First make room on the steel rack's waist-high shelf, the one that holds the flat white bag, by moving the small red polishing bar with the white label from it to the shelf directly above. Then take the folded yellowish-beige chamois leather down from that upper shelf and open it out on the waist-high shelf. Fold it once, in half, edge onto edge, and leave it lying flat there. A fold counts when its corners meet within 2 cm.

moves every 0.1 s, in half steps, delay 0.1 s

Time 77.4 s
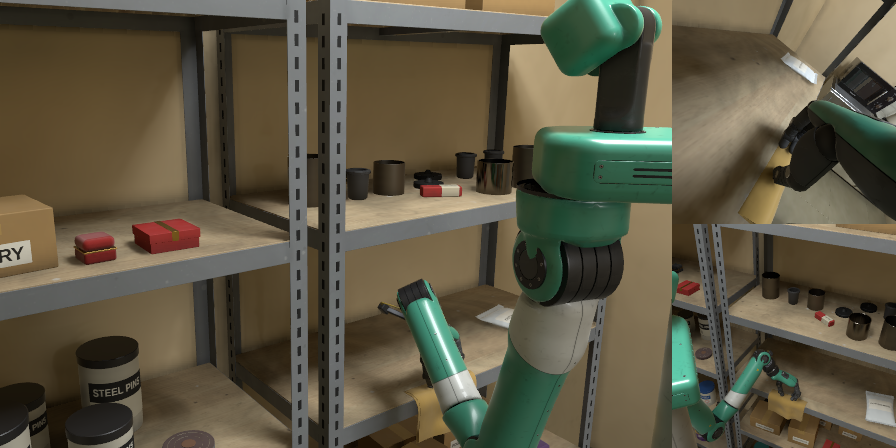C514 R560678592500600501569499572035t521531653i530585655m506586654

Rm500499500
hold
hold
hold
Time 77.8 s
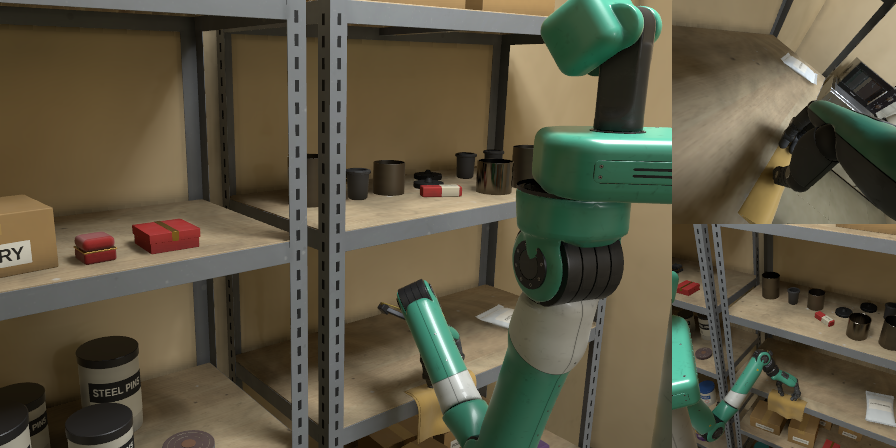C514 R560678592500600501569499572035t521531653i530585655m506585654

R486506518
R469506541i500499500
R454506559t502499501
R450506567500500500500m500501500
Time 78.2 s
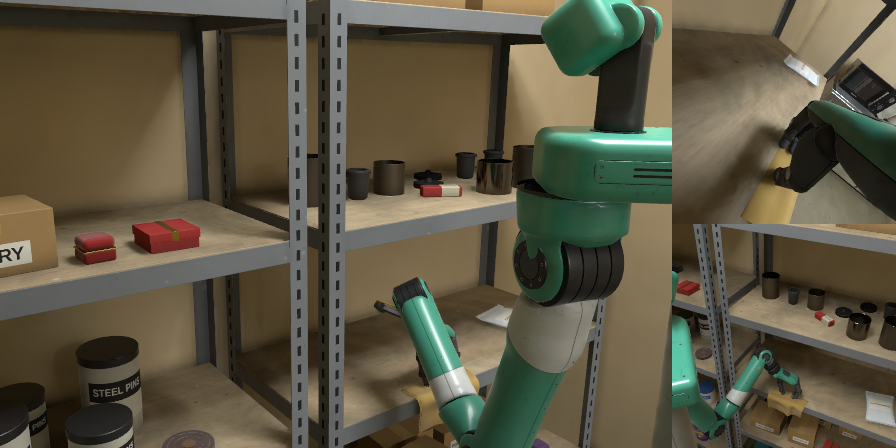C514 R556678598501600501569499572036t519529653i530584655m506585654

R446506572t503501500i500501499
R446506572t504501500i500501500
R444506570t505501500
R448506568t505501500
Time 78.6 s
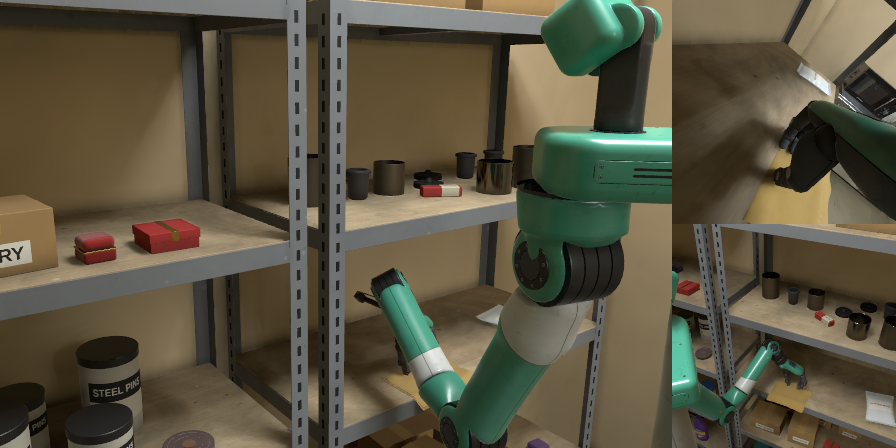C514 R544678613501600500569500572036t519529653i530585654m506585654

R457506555
R469502541t504501500i501501500
R483478522t503501500
R496454505503496501500
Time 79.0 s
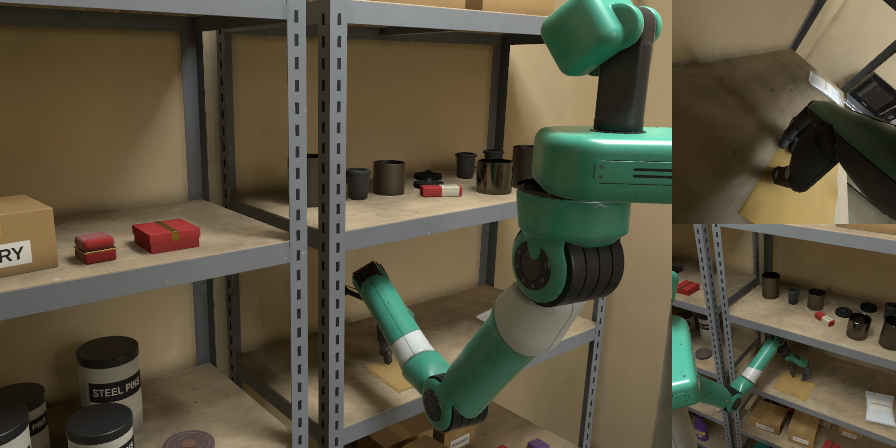C514 R536677624501600500569500572035t523530653i530585654m506585654

R509450492504486500500t498501500
R520462483504476500500i499500500
R528472478506468501500
R532478475506464501500t499500500
